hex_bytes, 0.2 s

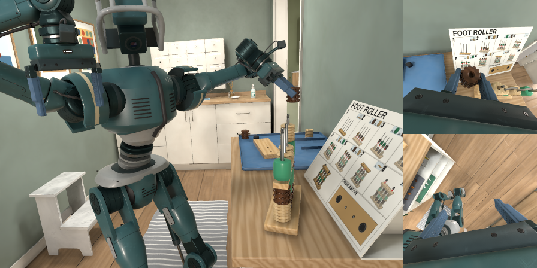R -275 62 564, 0 100 0, -67 0 -74, 110. L 289 102 873, 64 68 -35, -48 0 -88, 40. Base. Camera 408, -2 25 97, 100 7 0

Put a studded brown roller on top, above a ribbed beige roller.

80080080080080080000081EA147A482F7FC7C6B97800800800
